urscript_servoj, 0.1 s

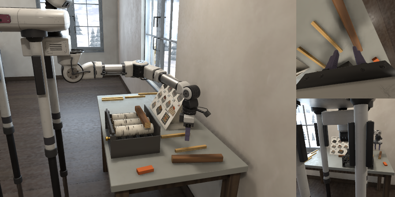R joints -7 91 99 74 86 82 -43, 772 -306 880, -1 0 -100, -41 -91 0, 44. Torso joints 677. Base. Camera 313 -1269 1424, 24 92 -32, 97 -25 2
servoj([-0.1165, 1.5818, 1.7309, 1.2884, 1.5051, 1.4250, -0.7418])
rq_move(152)
set_torso([0.677])
set_base([0.000, 0.000, 0.0000])

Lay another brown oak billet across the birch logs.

servoj([0.0371, 1.5176, 1.7534, 1.0294, 1.5203, 1.3895, -0.8264])
